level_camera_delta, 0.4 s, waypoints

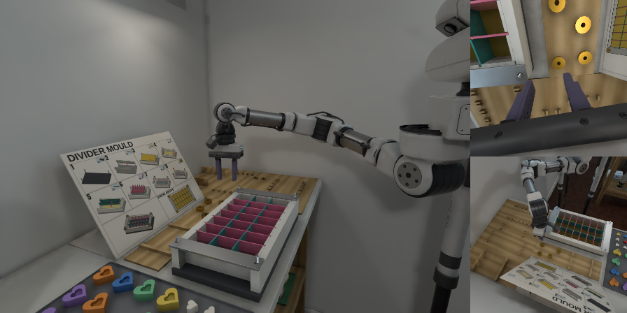R -36 284 858, 0 100 0, -95 0 30, 44. Base. Camera 397, -1 24 97, 100 3 0

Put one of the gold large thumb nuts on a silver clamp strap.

R482502510500464501500 B501500500
